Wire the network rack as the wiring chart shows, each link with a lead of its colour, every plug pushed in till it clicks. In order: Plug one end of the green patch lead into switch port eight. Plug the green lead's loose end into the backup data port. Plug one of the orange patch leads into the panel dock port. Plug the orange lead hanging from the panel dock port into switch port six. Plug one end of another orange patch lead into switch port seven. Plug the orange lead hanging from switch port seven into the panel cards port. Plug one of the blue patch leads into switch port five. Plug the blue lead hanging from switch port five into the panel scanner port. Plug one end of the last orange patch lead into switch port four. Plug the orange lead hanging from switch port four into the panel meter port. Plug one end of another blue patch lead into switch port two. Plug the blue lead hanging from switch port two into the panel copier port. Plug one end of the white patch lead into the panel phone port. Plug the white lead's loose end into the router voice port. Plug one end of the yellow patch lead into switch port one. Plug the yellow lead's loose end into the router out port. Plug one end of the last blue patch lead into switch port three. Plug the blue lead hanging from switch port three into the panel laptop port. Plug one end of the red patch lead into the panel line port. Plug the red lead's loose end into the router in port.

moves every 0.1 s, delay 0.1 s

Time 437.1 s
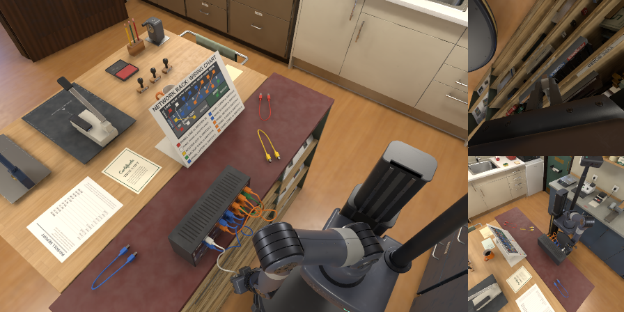C556 R505810327457585529415472455015e528676310

R503490491494512508500
R502490491493512508500
R502491490493513508500
R501491490493512508500
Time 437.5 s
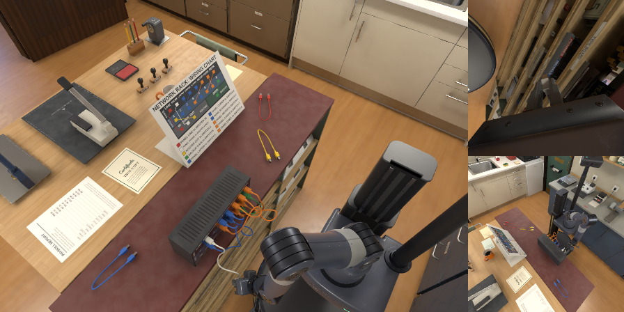C556 R506805322452583530412458475015e532673305

R501490490492512509500
R502489491492512508500
R502489492492512508500
R501489492491512509500
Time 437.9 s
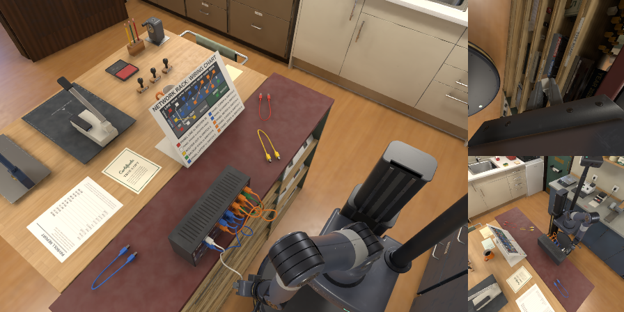C556 R506801318448580529416446497015e537670301

R501489491491511508500
R500489491491511508500
R500490492491511508500
R500490493491512509500
